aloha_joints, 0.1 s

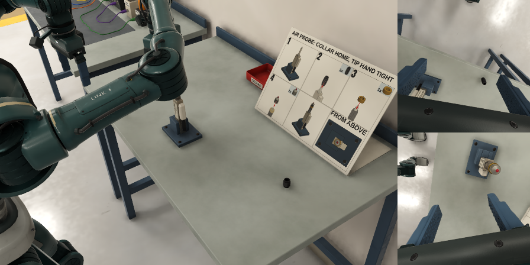R joints 100 15 -87 73 -82 98 -49, 520 -48 282, -1 0 -100, 95 31 -1, 73. L joints 104 41 -83 125 109 -97 86, 330 124 290, 0 0 -100, 0 100 0, 110. Torso joints 467. Base. Camera -33 -880 850, 48 62 -62, 75 -66 -7
[1.823, 0.721, -1.449, 2.182, 1.894, -1.695, 1.492, 1.00, 1.744, 0.264, -1.519, 1.270, -1.432, 1.715, -0.863, 0.66, 0.467, 0.000, 0.000, 0.000]

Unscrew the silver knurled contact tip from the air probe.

[1.823, 0.722, -1.449, 2.182, 1.894, -1.694, 1.492, 1.00, 1.741, 0.194, -1.533, 1.155, -1.447, 1.700, -0.745, 0.64, 0.467, 0.000, 0.000, 0.000]
